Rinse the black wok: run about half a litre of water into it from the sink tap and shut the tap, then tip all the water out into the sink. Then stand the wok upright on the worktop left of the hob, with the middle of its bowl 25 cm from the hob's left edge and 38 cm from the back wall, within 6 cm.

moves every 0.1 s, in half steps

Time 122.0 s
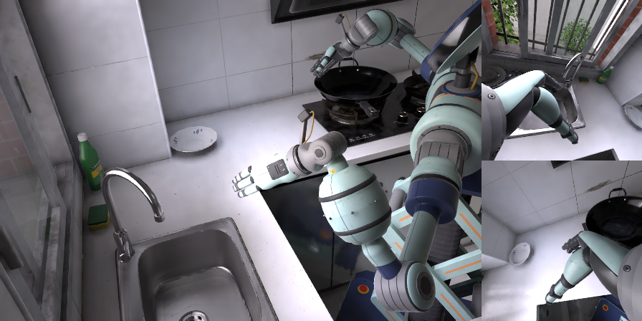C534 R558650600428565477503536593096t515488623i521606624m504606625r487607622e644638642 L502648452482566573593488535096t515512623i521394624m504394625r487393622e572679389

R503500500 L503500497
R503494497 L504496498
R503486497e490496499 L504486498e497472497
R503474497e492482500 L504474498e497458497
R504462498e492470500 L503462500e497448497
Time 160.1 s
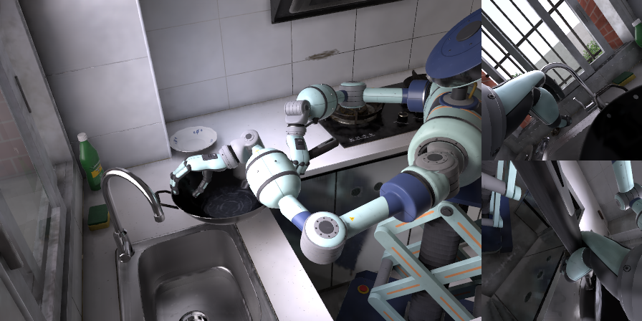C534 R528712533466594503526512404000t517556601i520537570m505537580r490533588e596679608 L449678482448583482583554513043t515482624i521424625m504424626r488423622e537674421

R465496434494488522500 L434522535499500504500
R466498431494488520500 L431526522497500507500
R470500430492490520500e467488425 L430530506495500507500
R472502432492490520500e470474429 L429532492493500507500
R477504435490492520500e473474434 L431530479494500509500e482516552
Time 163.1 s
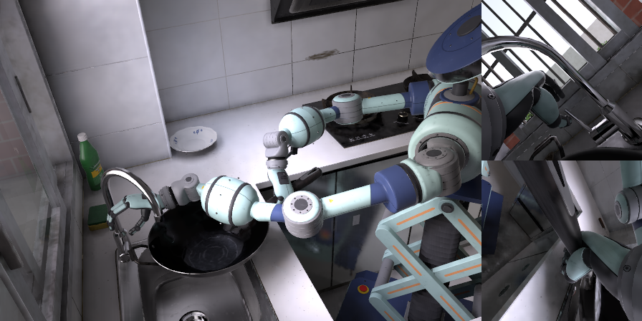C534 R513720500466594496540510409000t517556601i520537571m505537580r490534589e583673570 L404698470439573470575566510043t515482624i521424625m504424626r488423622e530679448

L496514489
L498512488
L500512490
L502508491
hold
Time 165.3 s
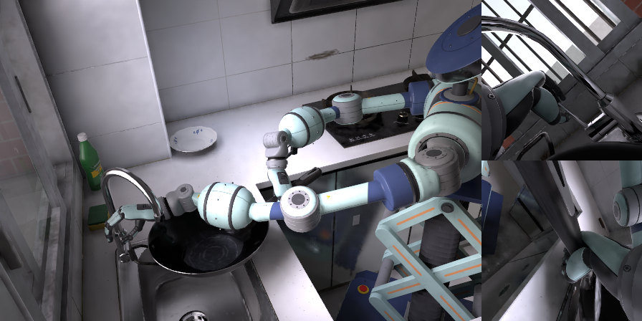C534 R513720500466594495540510409000t517556601i520537571m505537580r490534589e583673570 L400704467439573470574566510025t515473625i521432625m504436626r488433622e529680454

L531496502t500495500i500504500m500506500r500505500
L536498505i500504500m500506500r500505500
L538502507t500496500i500504500m500501499r500505500
L536504509t500495500i500504500r500505500
L532504508t500495500i500505500r500505500
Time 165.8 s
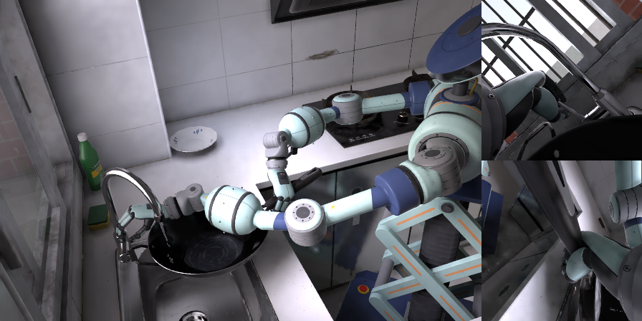C534 R513720500466594496540510409000t517556601i520537571m505537580r490534589e583673570 L407705469439573470574566510015t515467625i521437625m504438626r488441622e531683445

L525502505t500495500i500499500r500505500
Lt500495500i500499500r500505500
L510498498t499495500r500505500
Lt499495500r500504500
Lt500499499i500502499m500502499r500497500
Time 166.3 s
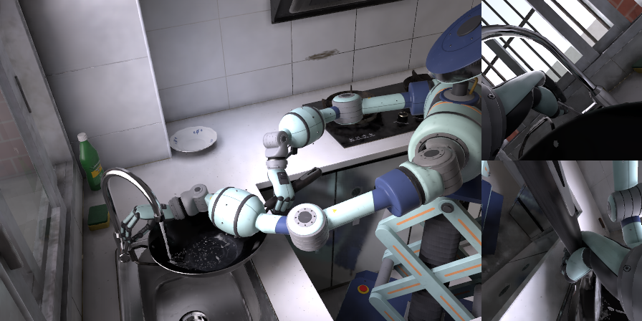C534 R513720500467594496540510409000t517556601i520537571m505537580r490534589e583673570 L409706469439573470574566510008t515460625i521436626m504437626r488448622e532685443

Lt501496498i500504499m500503499
Lt501493496i500507498m500504498
hold
hold
Lt500495499i499504499
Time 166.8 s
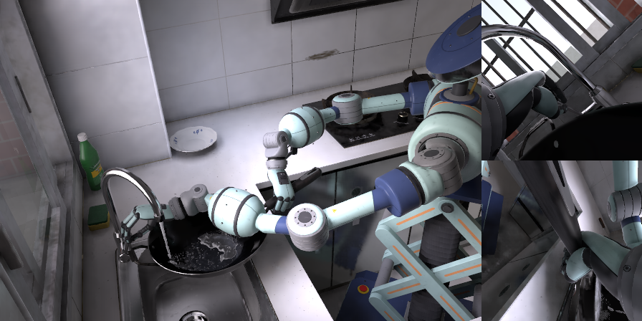C534 R513720500467594496540510409000t517556601i520537571m505537580r490534589e583673570 L409706469439573470574566510003t516457622i522439625m504439625r488444622e532685443

Lt500497499i499503499
R504488497489500518500
Lt500497499
R504488499
hold
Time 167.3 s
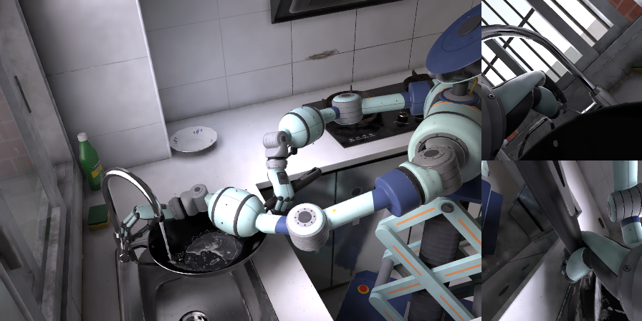C534 R513720500466594495540510409000t517556601i520537571m505537580r490534589e583673570 L409706470439573470574566510003t515457623i521439625m504439625r488444622e532685443

hold
hold
hold
hold
hold
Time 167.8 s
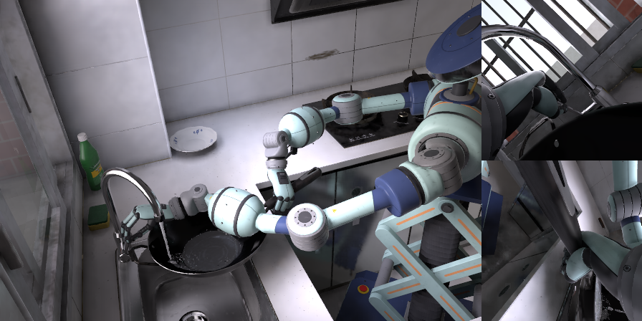C534 R513720500467594495540510409000t517556601i520537571m505537580r490534589e583673570 L409706470439573470574566510003t515457623i521439625m504439625r488444622e532684443

hold
hold
hold
hold
hold
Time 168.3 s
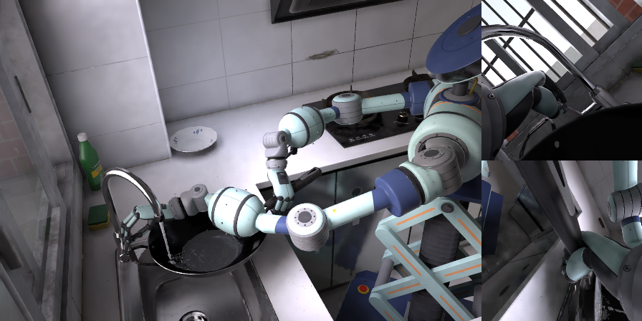C534 R513720500467594496540510409000t517556601i520537571m505537580r490534589e583673570 L409706470439573470574566510003t515457623i521439625m504439625r488444622e532684443

hold
hold
hold
hold
hold
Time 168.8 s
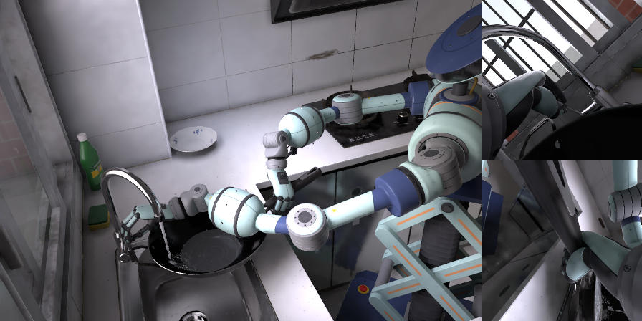C534 R513720500467594496540510409000t517556601i520537571m505537580r490534589e583673570 L409706470439573470574566510003t515457623i521439625m504439625r488444622e532684443

hold
hold
hold
hold
hold
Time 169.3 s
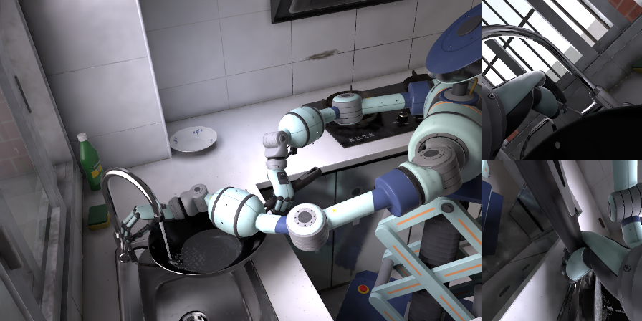C534 R513720500467594496540510409000t517556601i520537571m505537580r490534589e583673570 L409706470439573470574566510003t515457623i521439625m504439625r488444622e532684443

hold
hold
hold
hold
hold
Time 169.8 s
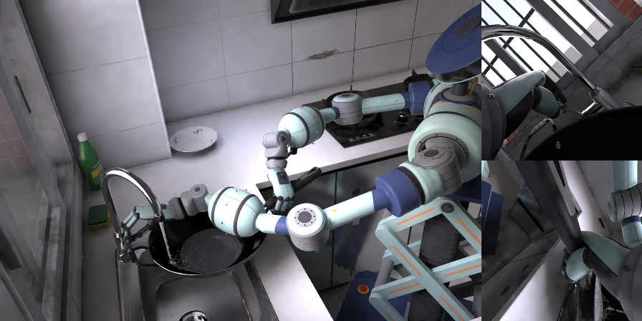C534 R513720500467594496540510409000t517556601i520537571m505537580r490534590e583673570 L409706470439573470574566510003t515457623i521439625m504439625r488444622e532685443

hold
hold
hold
hold
hold
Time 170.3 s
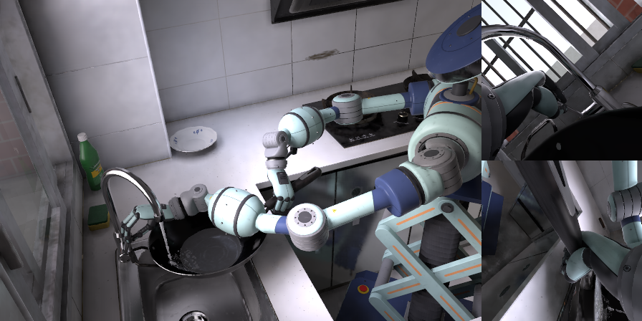C534 R513720500467594496540510409000t517556601i520537571m505537580r490534590e583673570 L409706470439573470574566510003t515457623i521439625m504439625r488444622e532685443

hold
hold
hold
hold
hold
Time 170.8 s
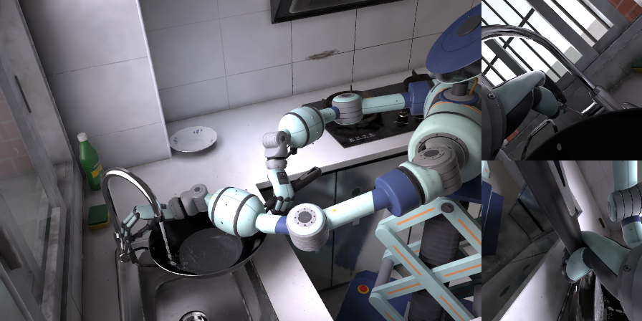C534 R513720500467594496540510409000t517556601i520537571m505537580r490534590e583673569 L409706470439573470574566510003t515457623i521439625m504439625r488444622e532684443

hold
hold
hold
hold
hold
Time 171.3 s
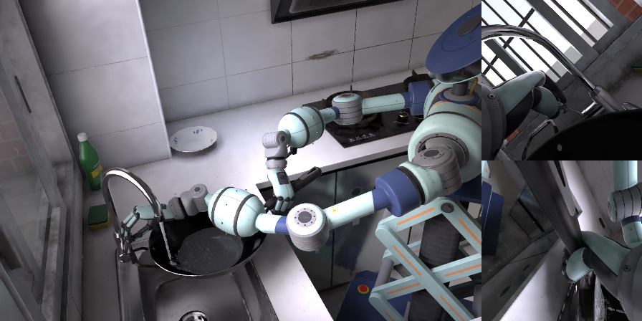C534 R513720500468595496540510409000t517556601i520537571m505537580r490535590e583673569 L409706470439573470574566510003t515457623i521439625m504439625r488444622e532685443

hold
hold
hold
hold
hold
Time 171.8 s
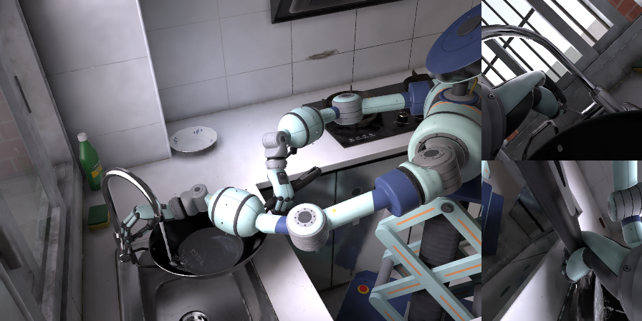C534 R513720500468595496540510409000t517556601i520537571m505537580r490535590e583673569 L409706470439573470574566510003t515457623i521439625m504439625r488444622e532685443

hold
hold
hold
hold
hold
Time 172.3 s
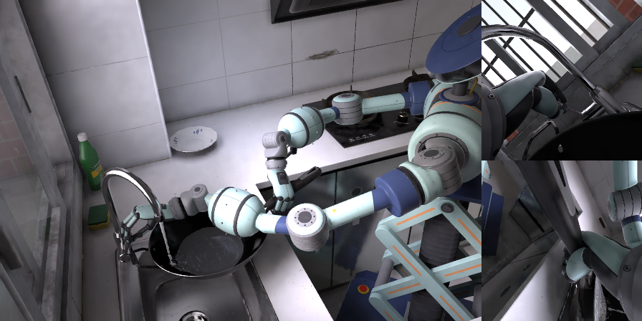C534 R513720500468595496540510409000t517556601i520537571m505537580r490535590e583673569 L409706470439573470574566510003t515457623i521439625m504439625r488444622e532685443

hold
hold
Lt499497499
hold
hold
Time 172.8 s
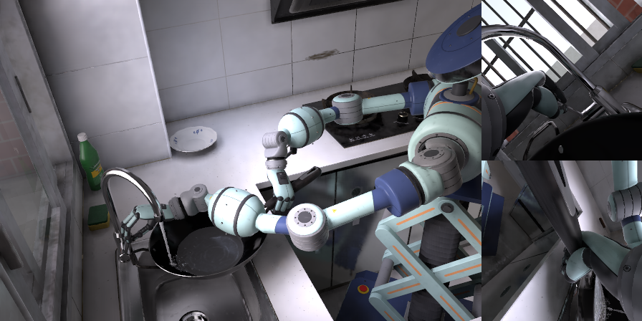C534 R513720500468595496540510409000t517556601i520537571m505537580r490535590e583673569 L409706470439573470574566510003t515457623i521439625m504439625r488444622e532685443

hold
hold
hold
hold
hold
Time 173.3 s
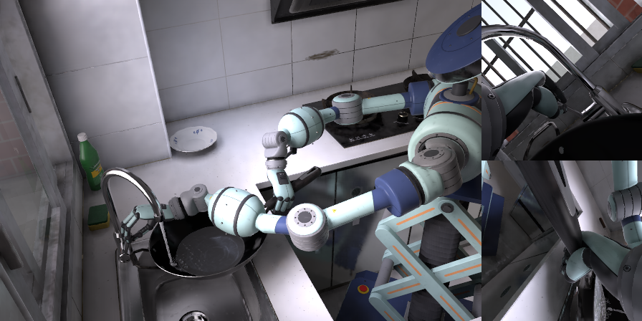C534 R513720500468595496540510409000t517556601i520537571m505537580r490535590e583673569 L409706470439573470574566510003t515457623i521439625m504439625r488444622e532685443

hold
hold
hold
hold
hold
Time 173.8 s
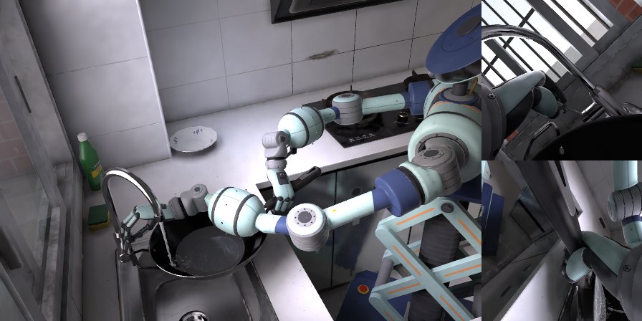C534 R513720500468595496540510409000t517556601i520537571m505537580r490535590e583673569 L409706470439573470574566510003t515457623i521439625m504439625r488444622e532685443

hold
hold
hold
hold
hold
